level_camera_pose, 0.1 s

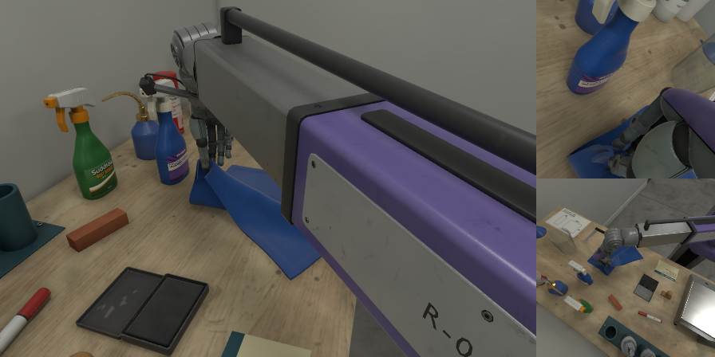R -125 316 612, 0 97 -24, -5 24 97, 0, tips 16 37 123, 22 53 121, 4 51 123, -13 48 120, -28 50 106. Camera 405, -1 50 86, 100 1 0
R469579403500597476495524597000t500500500i500500500m500500500r500500500l500500500

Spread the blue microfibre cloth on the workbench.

R470580407502597474491526596000t501520492i499492497m500494497
